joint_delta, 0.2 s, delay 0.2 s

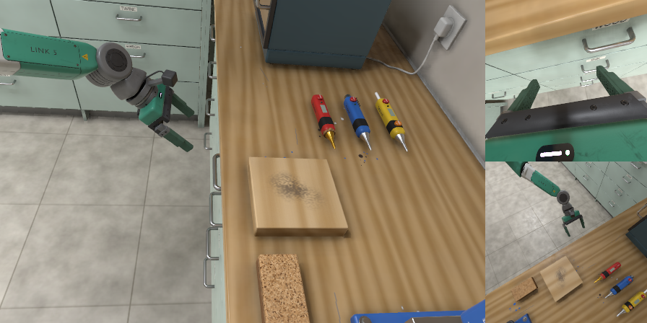R joints 96 27 -136 84 -25 -35 65, 421 20 114, 71 0 -71, 0 -100 1, 110. Torso joints 418. Base. Camera 439 -592 680, 14 66 -73, 99 -7 12

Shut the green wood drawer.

done
